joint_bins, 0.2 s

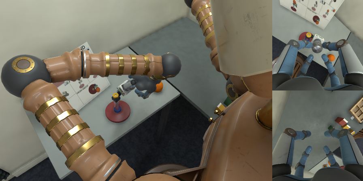R joints 30 100 87 117 80 88 -39, 120 -760 268, 0 0 -100, 31 95 0, 70, tips 0 -45 179, 45 0 179, 0 45 179, -45 0 179. L joints 2 106 -96 129 -110 95 110, 481 -144 273, 57 -2 -82, 78 -29 55, 53, tips 0 35 178, 37 -1 178, -1 -37 179, -35 0 179. Torso joints 305. Camera 103 276 973, 39 -45 -80, -75 -66 0

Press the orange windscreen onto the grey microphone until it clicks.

128 128 128 128 128 128 128 91 128 128 128 128 128 128 128 128 128 128 128 128 118 128 139 121 147 132 129 108 128 137 128 137 128 128 128 120 128 120 128 129 128
